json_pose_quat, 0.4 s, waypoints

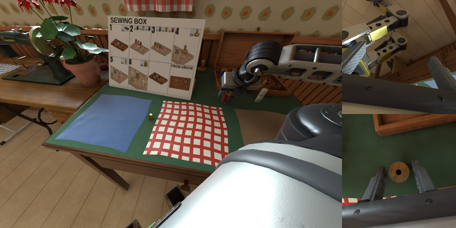R 292 -466 817, 37 -33 -87, -68 -74 0, 45. L 191 334 893, -8 -36 -93, 97 -23 0, 110. Base. Head -35 46. Camera 106 -46 1105, 57 -40 -72, -57 -82 0
{"right": {"position": [0.292, -0.466, 0.817], "rotation": [0.092, 0.900, -0.352, 0.239], "gripper": 0.045}, "left": {"position": [0.191, 0.334, 0.893], "rotation": [0.119, 0.771, 0.608, -0.149], "gripper": 0.110}, "base": [0.000, 0.000, 0.000], "head": [-0.612, 0.803]}

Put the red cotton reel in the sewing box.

{"right": {"position": [0.291, -0.466, 0.817], "gripper": 0.037}}
